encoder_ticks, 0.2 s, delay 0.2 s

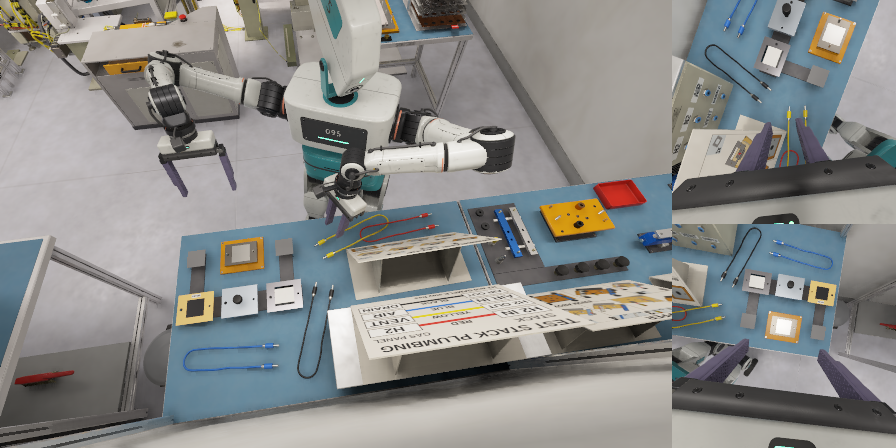R joints 146 66 -114 112 116 -94 20, 405 -298 338, 24 11 -97, 42 -91 0, 128. L joints 132 33 -110 122 112 -67 45, 379 68 239, 19 -14 -97, -60 -80 0, 44. Torso joints 365. Base. Camera 777 197 1060, -44 -14 -89, -28 96 -1
3712,2799,753,3319,3363,977,2273,128,3545,2419,801,3431,3324,1282,2563,44,365,0,0,2048

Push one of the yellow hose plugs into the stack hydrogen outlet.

3712,2800,753,3319,3362,978,2273,128,3471,2329,741,3484,3186,1394,2683,44,366,0,0,2048
